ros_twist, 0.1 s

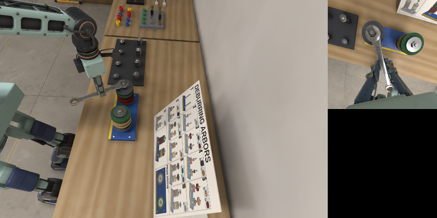R 449 130 168, 0 1 -100, 51 -86 -1, 19. Base. Camera 652 -341 758, 7 56 -83, 100 1 9

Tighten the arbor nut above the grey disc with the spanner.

twist: {linear: {x: -0.028, y: 0.056, z: -0.009}, angular: {x: -0.02, y: -0.01, z: -0.70}}
gripper: {position: 0.007}
cmd_vel: {linear: {x: 0.000, y: 0.000}, angular: {z: 0.00}}
